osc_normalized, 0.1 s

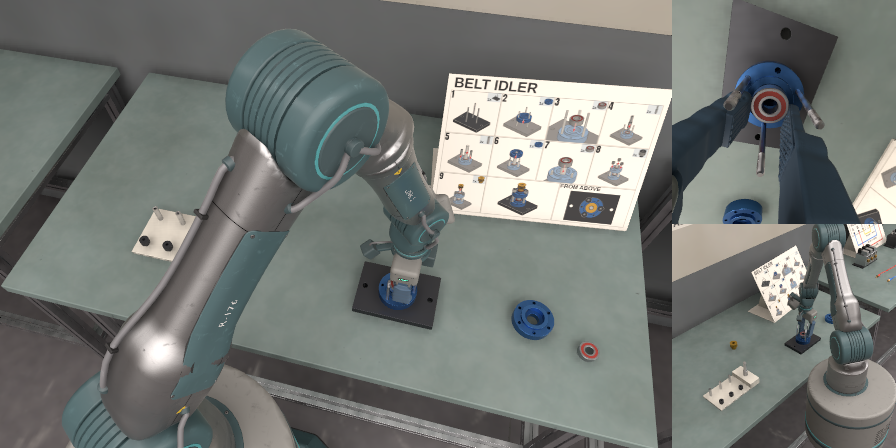R 453 -249 61, 10 0 -100, 100 0 10, 34. Base. Camera -24 -268 938, 53 17 -83, 27 -96 -3

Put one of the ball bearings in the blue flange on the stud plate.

[0.000, 0.000, -0.014, 0.000, 0.000, 0.000, 0.38, 0.000, 0.000, 0.000]
